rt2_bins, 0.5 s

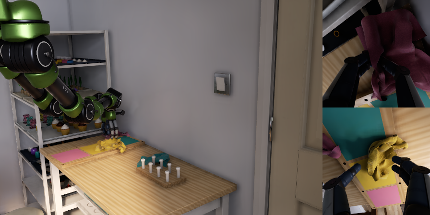R 593 230 869, 0 0 -100, -16 -99 0, 70, tips 0 -44 145, 12 43 147, -12 43 147. L 685 450 800, 0 18 -98, 82 -57 -10, 0, tips 0 7 145, 12 -4 146, -12 -4 146. Base. Camera -204 -1303 1383, 59 78 -21, 80 -60 -3

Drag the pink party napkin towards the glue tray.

0 136 65 138 127 128 90 113 128 128 128 128 128 128 128 128 128 128 128 128 128 128 128 255 128 128 128 128 128 128 128 128 128 128 128 128
